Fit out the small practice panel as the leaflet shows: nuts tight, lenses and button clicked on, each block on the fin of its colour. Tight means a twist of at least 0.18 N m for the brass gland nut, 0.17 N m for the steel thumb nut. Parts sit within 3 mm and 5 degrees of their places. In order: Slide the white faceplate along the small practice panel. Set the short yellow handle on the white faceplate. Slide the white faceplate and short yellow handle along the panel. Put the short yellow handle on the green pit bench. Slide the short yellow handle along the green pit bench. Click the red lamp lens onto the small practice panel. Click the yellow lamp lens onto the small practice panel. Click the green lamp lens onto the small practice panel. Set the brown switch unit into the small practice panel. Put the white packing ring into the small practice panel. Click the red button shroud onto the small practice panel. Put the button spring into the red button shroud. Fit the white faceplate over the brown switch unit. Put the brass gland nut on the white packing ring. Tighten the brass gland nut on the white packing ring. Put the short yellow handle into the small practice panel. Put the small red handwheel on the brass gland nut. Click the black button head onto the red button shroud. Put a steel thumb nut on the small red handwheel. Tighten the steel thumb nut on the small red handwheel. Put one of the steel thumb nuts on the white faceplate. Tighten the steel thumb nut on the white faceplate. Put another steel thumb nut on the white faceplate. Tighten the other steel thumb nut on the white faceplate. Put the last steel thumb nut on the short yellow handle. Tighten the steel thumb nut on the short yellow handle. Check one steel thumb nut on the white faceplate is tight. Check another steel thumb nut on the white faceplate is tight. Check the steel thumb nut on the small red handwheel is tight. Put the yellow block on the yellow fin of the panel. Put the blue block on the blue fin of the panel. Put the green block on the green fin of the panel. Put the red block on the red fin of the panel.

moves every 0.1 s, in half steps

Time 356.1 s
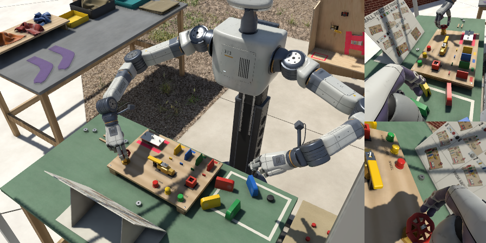C541 R427766507514599499520497402051t515513624i524579626m506580625r490543556l478541551e437709607 L568727450495587549599500511087t515508624i520400626m505411626r490460566l479461559e660692476

Lm502482499
hold
hold
hold
hold
Rt499507500i500497500m500496500 L504510502497510500500t500490502i501503500m500507501
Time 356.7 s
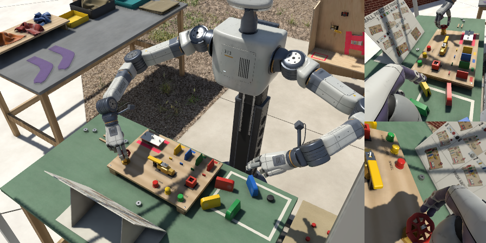C541 R427766507514599499520497402051t515513624i524579626m506580625r490543556l478541551e437709607 L568727450495587549599500510096t515511623i523398626m506394625r490460566l479461559e660692476

R500498500t500502500i500499500m500499500 L506524505492520499500t500483502i501509500m500513501
R500488500t500499500i500501500m500501500 L514546512484536499500m500512500
R499472498t501497500i500503500m500503500 L521562517478548501500t499489500i500505499m500511500
R499454498t500495500i500505500m500505500 L525570519476558505500t499490500i500507499m500511500
R500446500t500493500i500508500m500507500r500498504l500500503 L525572519475560507500t500489500i500510500m500512500
